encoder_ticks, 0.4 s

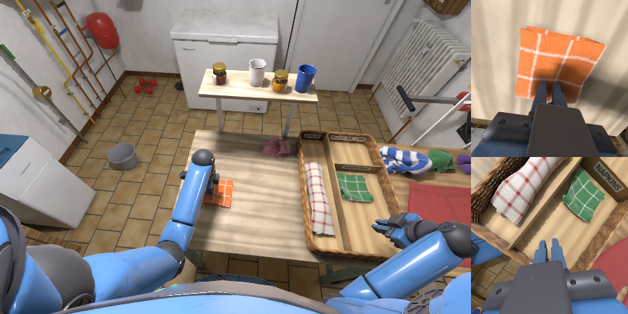R joints 54 -1 122 26 -112 -92, 360 -444 134, 40 15 -91, 73 -66 21, 12. L joints -8 10 92 0 -102 -82, 494 157 20, 0 0 -100, -100 0 0, 15. Torso joints 701. Base. Head 6 54. Camera 103 7 817, 58 6 -81, 10 -99 0
2661,2042,3437,2345,773,999,12,1957,2160,3095,2048,891,1117,15,701,0,0,2048,2113,2665

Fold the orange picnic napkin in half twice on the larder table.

2661,2042,3437,2345,773,999,12,1957,2160,3089,2048,898,1117,15,701,0,0,2048,2113,2665
